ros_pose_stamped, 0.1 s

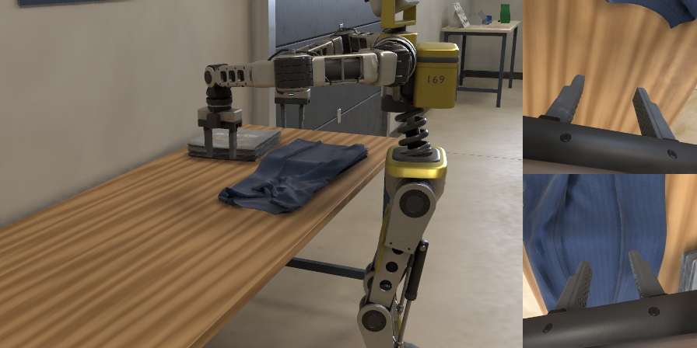R 377 -220 971, 0 0 -100, 100 -6 0, 46. L 491 256 993, 0 0 -100, -97 23 0, 60. Base. Camera 3 1942 1457, 21 -93 -29, -98 -22 -1
right_pose: {position: {x: 0.3775, y: -0.2200, z: 0.9715}, orientation: {x: -0.727, y: -0.686, z: 0.001, w: 0.001}}
right_gripper: {position: 0.0464}
left_pose: {position: {x: 0.4910, y: 0.2564, z: 0.9927}, orientation: {x: 0.619, y: -0.785, z: -0.001, w: 0.002}}
left_gripper: {position: 0.0602}
base: {forward: 0.0000, left: 0.0000, turn_left: 0.000}

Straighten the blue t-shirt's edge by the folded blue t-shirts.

right_pose: {position: {x: 0.3734, y: -0.2202, z: 0.9695}, orientation: {x: -0.730, y: -0.683, z: 0.001, w: 0.001}}
left_pose: {position: {x: 0.4910, y: 0.2564, z: 0.9933}, orientation: {x: 0.619, y: -0.785, z: -0.001, w: 0.002}}
